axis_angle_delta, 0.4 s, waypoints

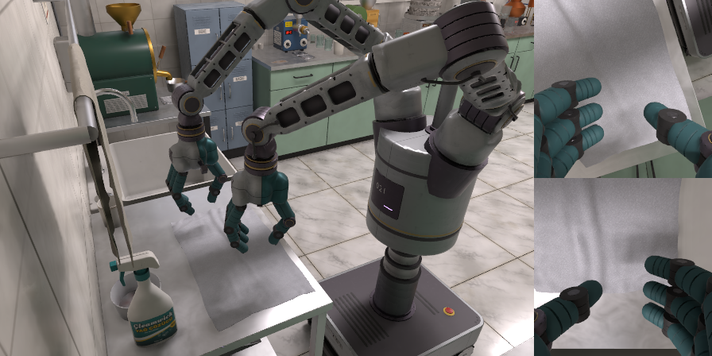R 792 -210 966, 0 0 -100, 100 0 0, 55, tips 0 -43 232, 37 41 234, 0 40 234, -37 40 234. L 699 75 985, 2 -6 -100, -91 41 -4, 56, tips 0 44 232, 37 -41 235, 0 -41 234, -37 -41 234. Camera 1034 856 1695, -36 -78 -52, -91 42 0

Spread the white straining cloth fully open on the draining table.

right position: -4.5 0.4 0.1; rotation: 0.15 0.97 -0.21 0.3; gripper: 5.5; thumb: 0.0 0.0 -0.1; index: 0.0 0.0 0.0; middle: 0.0 0.0 0.0; ring: 0.0 0.0 0.0
left position: 4.8 9.7 -1.9; rotation: 0.13 0.06 0.99 24.8; gripper: 5.7; thumb: 0.0 0.1 0.1; index: 0.0 0.0 0.0; middle: 0.0 0.0 0.0; ring: 0.0 0.0 0.0
